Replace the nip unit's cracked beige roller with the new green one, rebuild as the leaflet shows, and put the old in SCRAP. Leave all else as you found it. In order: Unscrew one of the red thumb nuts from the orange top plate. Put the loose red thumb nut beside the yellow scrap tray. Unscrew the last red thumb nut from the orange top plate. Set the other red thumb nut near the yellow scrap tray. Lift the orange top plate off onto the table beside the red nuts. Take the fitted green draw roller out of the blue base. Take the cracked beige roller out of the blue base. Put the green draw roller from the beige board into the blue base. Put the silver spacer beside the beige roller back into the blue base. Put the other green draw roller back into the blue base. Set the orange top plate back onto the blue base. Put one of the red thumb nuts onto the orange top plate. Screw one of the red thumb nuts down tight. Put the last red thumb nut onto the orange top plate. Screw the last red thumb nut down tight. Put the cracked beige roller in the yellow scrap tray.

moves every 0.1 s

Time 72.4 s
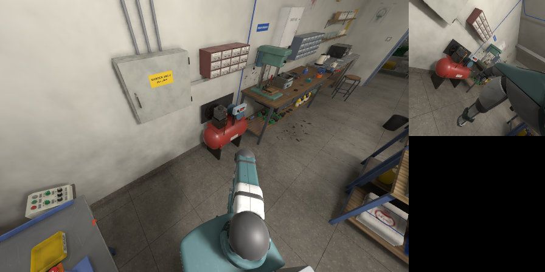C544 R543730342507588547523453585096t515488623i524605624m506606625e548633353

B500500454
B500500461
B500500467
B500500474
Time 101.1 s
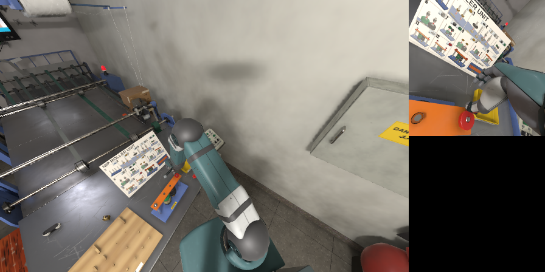C544 R444701376500600501437499578050t514517624i524582626m506583625e488569328

R512501480t506494500
R520501487500502500500t502490500
R523501499500504500500t498489500
R520500510500505500500t494491500
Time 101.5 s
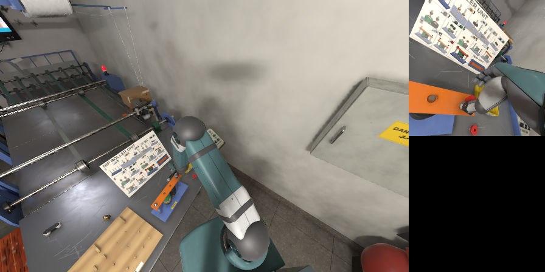C544 R451701374500600500440500580060t523507624i524582626m506583625e489566328

R512500518500504500500t491495500
R502500521t491501500
R490500518t492505500
R482499512500498500500t496508500
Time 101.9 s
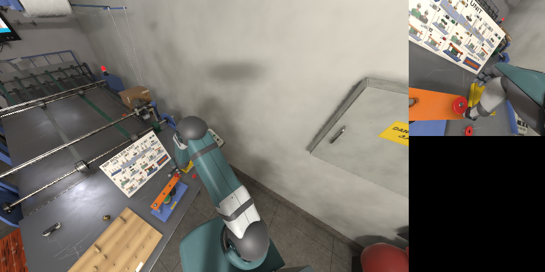C544 R451702379500600500442500581066t512502624i524582626m506583625e490568330

R479499502500497500500t500509500
R481500491500496500500t505509501
R490501482500497500500t509506501
R500501478500498500500t510501501
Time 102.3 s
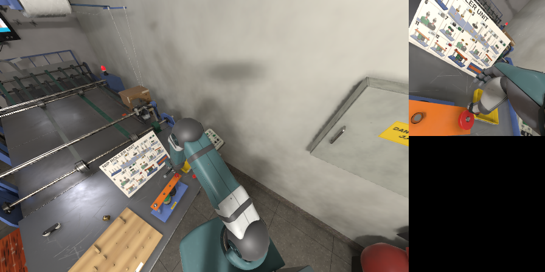C544 R444701376500600501437500578049t510519623i524582626m506583625e488568328

R512501480t510496501
R520501487500502500500t507490501
R524502498500504500500t501487501
R522501509500505500500t495486501
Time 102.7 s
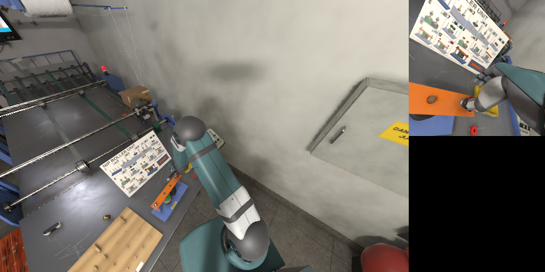C544 R451701374500600500440500580056t527512624i524582626m506583625e489566328

R513501517500504500500t492489501
R502500523500503500500t491497500
R490500519500500500500t489504500
R481499512500498500500t491509500
